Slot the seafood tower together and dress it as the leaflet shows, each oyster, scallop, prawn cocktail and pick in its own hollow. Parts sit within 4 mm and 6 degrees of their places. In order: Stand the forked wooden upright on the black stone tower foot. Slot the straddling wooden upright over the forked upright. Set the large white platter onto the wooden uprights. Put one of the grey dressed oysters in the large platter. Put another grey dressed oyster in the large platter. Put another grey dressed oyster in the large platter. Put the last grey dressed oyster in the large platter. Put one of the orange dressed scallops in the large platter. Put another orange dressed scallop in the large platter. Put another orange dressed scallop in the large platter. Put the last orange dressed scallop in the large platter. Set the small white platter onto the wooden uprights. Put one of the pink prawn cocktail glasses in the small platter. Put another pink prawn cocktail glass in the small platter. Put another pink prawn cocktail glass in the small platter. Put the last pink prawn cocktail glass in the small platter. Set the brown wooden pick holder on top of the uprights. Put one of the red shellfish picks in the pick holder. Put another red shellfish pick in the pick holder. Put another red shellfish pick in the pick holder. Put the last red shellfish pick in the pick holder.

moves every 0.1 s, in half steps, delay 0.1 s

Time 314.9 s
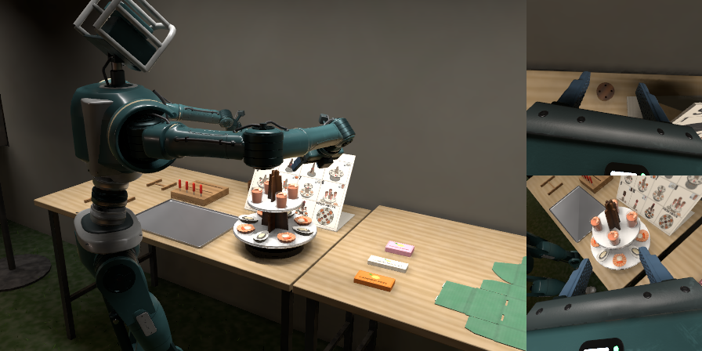C519 R532610599467565569590500543075e501569503 L488644774549570552573500432073e395590714

hold
R500504500 L500504500
R500512500 L500512500
R500524500e500522500 L500526500e503520500
R500538500e500538500 L500538500e500536500
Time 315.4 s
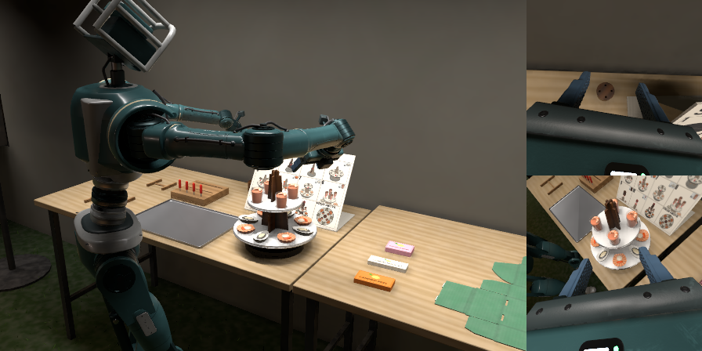C519 R532611599467565569590500544075e501570503 L488645774549570552573500432073e395590714

R500548500e500546500 L500548500e500546500
R500548500e500546500 L502548501e501546498
R500546500e500544500 L500548500e503544500
R500542500e500542500 L500542500e500542500
